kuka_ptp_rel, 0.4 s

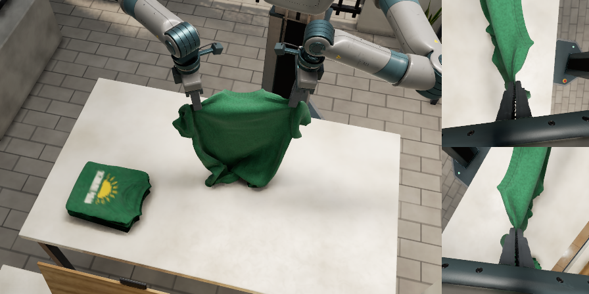R joints 95 29 -85 88 99 -94 -63, 650 -125 347, -5 9 -100, 84 55 1, 3. L joints 85 37 -70 117 94 -100 8, 531 133 345, 2 -11 -99, -95 -31 2, 3. Torso joints 810. Base. Camera 1409 251 1405, -51 -20 -84, -37 93 0

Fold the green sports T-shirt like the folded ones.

R: PTP_REL {A1 5.68, A2 1.74, A3 1.91, A4 4.67, A5 5.25, A6 -1.75, A7 18.99}
R: GRIP(0.5)
L: PTP_REL {A1 8.59, A2 1.44, A3 -1.76, A4 -7.40, A5 7.24, A6 -0.83, A7 -14.16}
L: GRIP(0.7)
SET_torso({t1 1.3})
